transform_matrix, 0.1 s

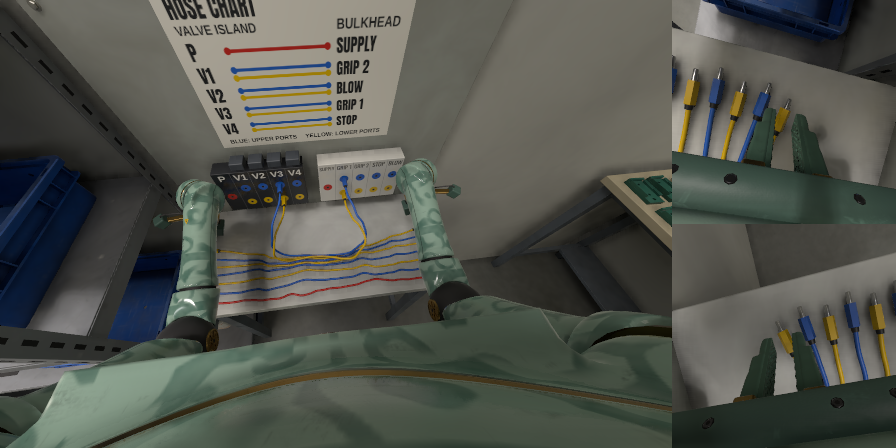R 449 -319 54, 0 -37 -93, -100 1 0, 18. L 443 328 54, -1 38 -93, 100 3 -1, 18. Base. Camera 100 -8 635, 53 -6 -84, -12 -99 0
right matrix: -0.006 -1.000 -0.005 0.449 -0.927 0.007 -0.374 -0.319 0.374 0.002 -0.927 0.054; gripper: 0.018
left matrix: -0.023 1.000 -0.015 0.443 0.926 0.027 0.377 0.328 0.377 -0.005 -0.926 0.054; gripper: 0.018
base: 0.000 0.000 0.000

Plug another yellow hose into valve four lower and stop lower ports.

right matrix: -0.004 -1.000 -0.002 0.449 -0.928 0.004 -0.373 -0.319 0.373 0.000 -0.928 0.055
left matrix: -0.020 1.000 -0.012 0.443 0.926 0.024 0.377 0.328 0.377 -0.004 -0.926 0.054
